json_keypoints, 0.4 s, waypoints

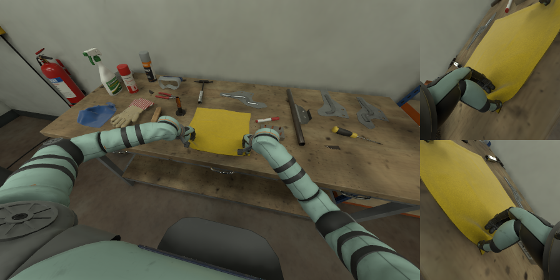R 497 -60 168, 0 0 -100, 97 26 0, 27, tips 12 17 105, 17 57 106, 3 57 105. L 490 205 167, 1 0 -100, -97 26 -1, 26, tips 12 -19 105, 17 -56 105, 4 -57 105. Base. Head 12 48. Camera 94 17 702, 61 14 -78, 21 -98 -1
{"right": {"points": [496.8, -59.8, 287.5, 474.6, -66.4, 167.5, 519.9, -54.2, 167.6], "thumb": [12.2, 17.3, 104.8], "index": [17.5, 56.7, 105.7], "middle": [3.5, 56.8, 105.0]}, "left": {"points": [489.8, 205.1, 287.4, 468.4, 210.7, 167.2, 512.5, 199.1, 167.5], "thumb": [12.2, -18.5, 104.7], "index": [17.3, -56.3, 105.3], "middle": [3.8, -57.1, 105.1]}, "base": [0.0, 0.0, 0.000], "head": [0.211, 0.839]}

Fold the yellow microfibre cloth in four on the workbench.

{"right": {"points": [495.9, -58.7, 285.0, 481.1, -63.3, 165.0, 510.9, -55.2, 165.0], "thumb": [13.0, 25.8, 103.9], "index": [17.5, 46.7, 105.0], "middle": [3.5, 49.7, 105.1]}, "left": {"points": [489.7, 204.4, 285.7, 475.2, 208.1, 165.6, 505.2, 200.2, 165.7], "thumb": [13.2, -26.7, 104.7], "index": [17.3, -48.6, 105.4], "middle": [3.8, -49.4, 105.1]}, "base": [-0.2, 0.2, 0.000], "head": [0.213, 0.838]}
